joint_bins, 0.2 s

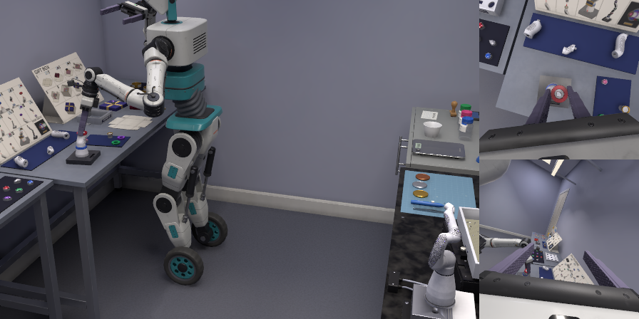R joints 69 21 -33 139 -115 64 21, 321 87 543, 28 96 -7, 94 -26 21, 128. L joints -38 52 45 131 -121 95 34, 305 485 124, 27 11 -96, 40 -92 1, 42. Torso joints 385. Base. Camera -1066 2657 1041, 27 -88 -39, -96 -29 0

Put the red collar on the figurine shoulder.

128 128 128 128 128 128 128 255 128 128 128 128 128 128 128 113 128 128 128 128
